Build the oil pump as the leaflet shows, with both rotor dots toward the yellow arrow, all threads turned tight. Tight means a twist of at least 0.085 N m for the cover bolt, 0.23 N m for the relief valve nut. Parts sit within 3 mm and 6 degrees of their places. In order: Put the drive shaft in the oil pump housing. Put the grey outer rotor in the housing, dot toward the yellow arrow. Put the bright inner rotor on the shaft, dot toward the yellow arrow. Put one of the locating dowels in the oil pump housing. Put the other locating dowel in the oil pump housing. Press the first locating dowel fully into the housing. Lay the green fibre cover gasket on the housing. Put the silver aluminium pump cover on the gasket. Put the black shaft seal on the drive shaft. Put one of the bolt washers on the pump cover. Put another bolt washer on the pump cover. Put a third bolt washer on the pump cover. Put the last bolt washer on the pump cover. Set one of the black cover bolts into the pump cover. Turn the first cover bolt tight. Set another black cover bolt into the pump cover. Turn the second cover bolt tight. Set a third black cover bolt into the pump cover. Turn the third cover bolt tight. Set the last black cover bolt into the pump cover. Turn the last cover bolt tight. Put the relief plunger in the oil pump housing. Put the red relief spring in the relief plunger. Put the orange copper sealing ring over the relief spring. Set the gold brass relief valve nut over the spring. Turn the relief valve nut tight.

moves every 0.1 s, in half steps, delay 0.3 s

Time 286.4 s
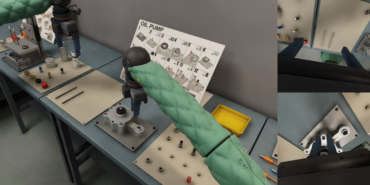C538 R500637399500600500544500410017e565613296 L428606458499600499576500435110e308585446

R501496496500436500500
R501498498500436500500
R501498498500436500500
R501496498502436501500
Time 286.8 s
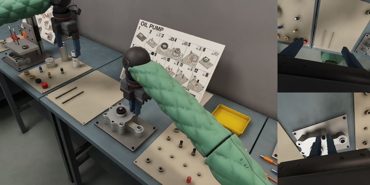C538 R500637399500600500579500439017e565612296 L428606458499600499576500435110e308585446

R499496498502434501500
R499496498500434500500
R499498498500436500500
R501498498502436501500
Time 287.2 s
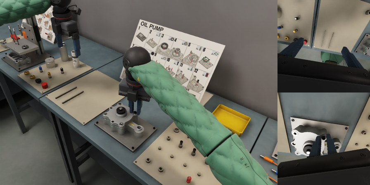C538 R500637400500600501598501481017e566611296 L428606458499600499576500435110e308585446

R501496498502436501500
R501496498500434500500
R501496498501436498500
R501498496500436500500
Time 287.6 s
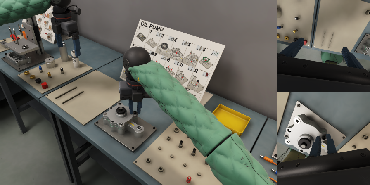C538 R500637400499600501596501527017e566611296 L428606458499600499576500435110e308585446

R501498496502434501500
R501498496502434501500
R499496498500434500500
R499496498500436500500
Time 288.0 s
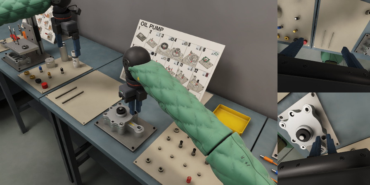C538 R500637401499600501574500567017e566610296 L428606458499600499576500435110e308585446

R499498498500450500500
R501498498500474500500
hold
hold
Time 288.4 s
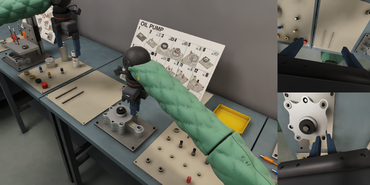C538 R499637401499600500538500592017e566609296 L428606458499600499576500435110e308585446

hold
R499498496
hold
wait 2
R501496498500500500497
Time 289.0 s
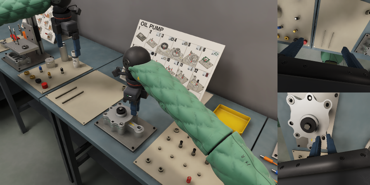C538 R499637400499600500535500594017e566609296 L428606458499600499576500435110e308585446

R501496498500500500497
hold
R501498498502500501497
hold
R501498496500500500497
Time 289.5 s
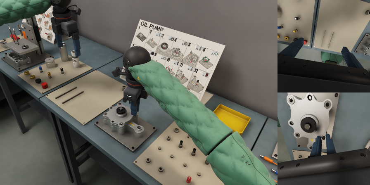C538 R499637401499600500535500594014e566609296 L428606458499600499576500435110e308585446

hold
hold
hold
R499496498500500500497
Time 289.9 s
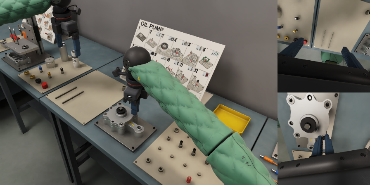C538 R499637401499600500535500594008e566609296 L428606458499600499576500435110e308585446

hold
hold
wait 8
R501496498
hold
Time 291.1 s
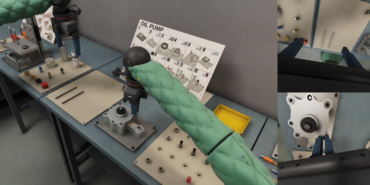C538 R499637401499600500535500594008e566609296 L428606458499600499576500435110e308585446

hold
R501498498500518500500
R501498498500550500500
R501498498500574500500
R501498498500584500500
R501498498500586500500
R501498498500584500500
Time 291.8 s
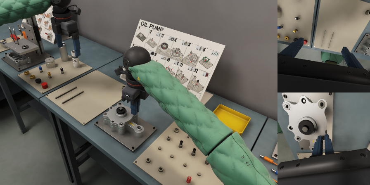C538 R499637401499600500561500579008e566610296 L428606458499600499576500435110e308585446

R501496496500584500500
R501496496500582500500
R501496496500584500500
R499496498500574500500
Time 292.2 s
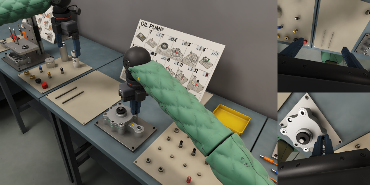C538 R500637400499600501595501531008e566611296 L428606458499600499576500435110e308585446

R501496498500480500500
hold
R501498496
hold
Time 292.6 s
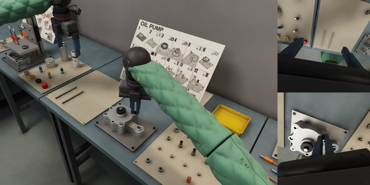C538 R500637400499600501600501499008e566611296 L428606458499600499576500435110e308585446

hold
R501498498500500500509
hold
hold
hold
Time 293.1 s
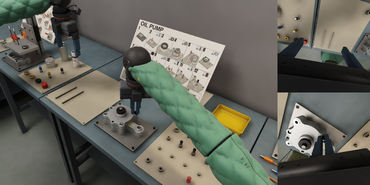C538 R500637400499600501599501510008e566611296 L428606458499600499576500435110e308585447

hold
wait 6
R499496496500492500500
R499496496500470500500
R499496498502448501500
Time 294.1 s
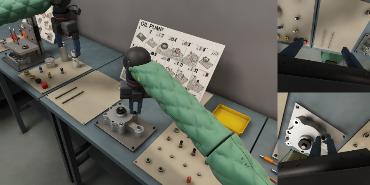C538 R500637400499600501599501510017e565611296 L428606458499600499576500435110e308585446

R501498498502436501500
R501498498500434500500
R501498496500434500500
R501496498500436500500
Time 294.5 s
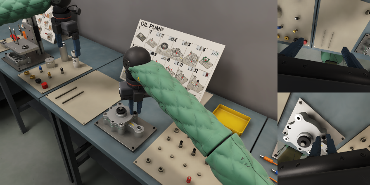C538 R500637400499600501594501535017e566611296 L428606458499600499576500435110e308585446

R501496498500436500500
R499496498500436500500
R499498498502442501500
R501498498502468501500
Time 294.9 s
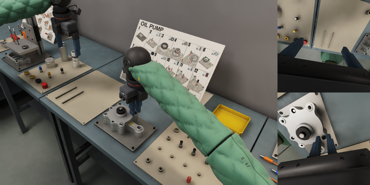C538 R500637401499600500568501573017e566610296 L428606458499600499576500435110e308585446

R501498496500488500500
hold
hold
hold
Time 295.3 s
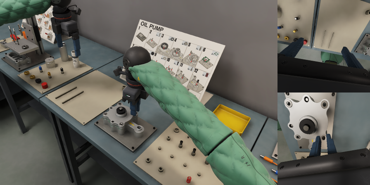C538 R499637401499600500541500591017e566610296 L428606458499600499576500435110e308585446

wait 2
R501496498500500500497
R501496498500500500497
hold
R499498498500502500497
hold
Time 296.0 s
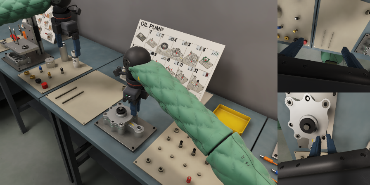C538 R499637401499600500540501591016e566610296 L428606458499600499576500435110e308585446

R499498498502500501497
hold
hold
hold
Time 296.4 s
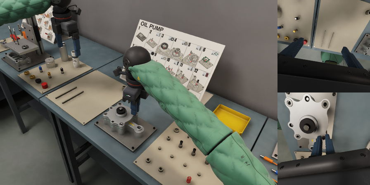C538 R499637401499600500541501591008e566610296 L428606458499600499576500435110e308585446

R501498498500500500497
hold
hold
hold
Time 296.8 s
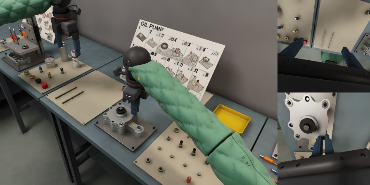C538 R499637401499600500541500591008e566610296 L428606458499600499576500435110e308585446

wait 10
R501496498500502500500
R501496498500510500500
R499496498500518500500
R499496498500522500500
R499496498500524500500
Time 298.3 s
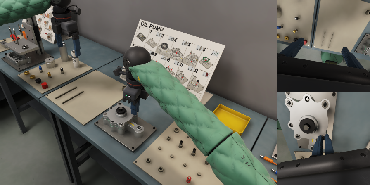C538 R499637401498600500542501591008e566610296 L428606458499600499576500435110e308585446

R501496498500494500500
hold
hold
hold
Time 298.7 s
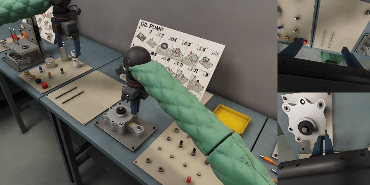C538 R499637401499600500554501584008e566610296 L428606458499600499576500435110e308585446

hold
R501498496500500500509
hold
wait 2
R499496498
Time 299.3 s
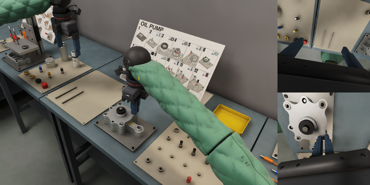C538 R499637401498600500548501588011e566610296 L428606458499600499576500435110e308585446

hold
hold
hold
hold
hold
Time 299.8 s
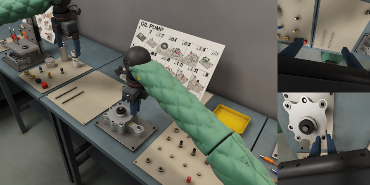C538 R499637401499600500548501588017e566610296 L428606458499600499576500435110e308585446

hold
hold
hold
hold
R501498498502500501483
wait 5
R501498498500502500500e498494506
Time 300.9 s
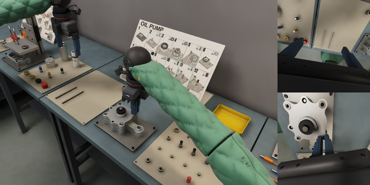C538 R499637401498600500548501588007e566610296 L428606458499600499576500435110e308585446

Re501482502
R499498496500504500500e502478501
Re499478504
R501498498500500500500e496506507
hold
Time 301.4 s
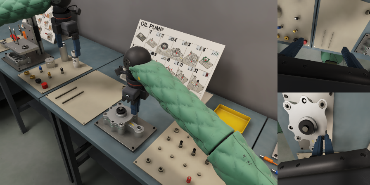C538 R499637401498600500549500587007e566606295 L428606458499600499576500435110e309586447

hold
hold
hold
hold
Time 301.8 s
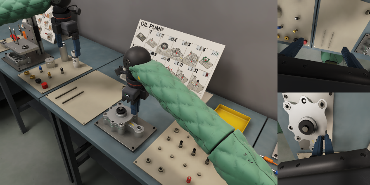C538 R499637401498600500549501587007e566606295 L428606458499600499576500435110e308586446

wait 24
R501498498500500500514
R501498498500500500512
hold
hold
R499496496
hold
hold
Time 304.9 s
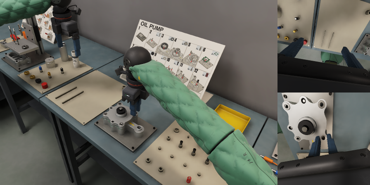C538 R499638401498600500549501587019e566606295 L428607458499600499576500435110e308586446

R501496498
R501488498e498490506
R501478496502504499500e502472501
R509466490502506499500e504454493
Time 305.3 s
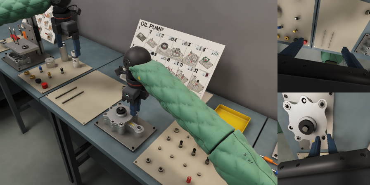C538 R499637401498600500549501587019e566606295 L428606458499600499576500435110e308586446

R522460481501508498500e509458484 Le510502503
R541472468501508498500
R558496457500508500500
R570500452500508500500
